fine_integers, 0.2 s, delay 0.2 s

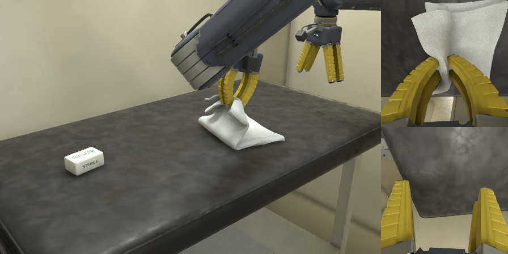R 566 -125 134, 0 0 -100, 100 0 0, 110. L 566 179 91, 0 24 -97, 0 -97 -24, 11. Camera -363 757 474, 83 -40 -38, -44 -90 0
56559,-12492,13422,22202,22222,5,11020,56554,17903,9088,-29007,-3,24,1101

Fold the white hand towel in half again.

56554,-12476,13430,22201,22211,22,11020,56524,13432,4677,-28042,-35,-57,946
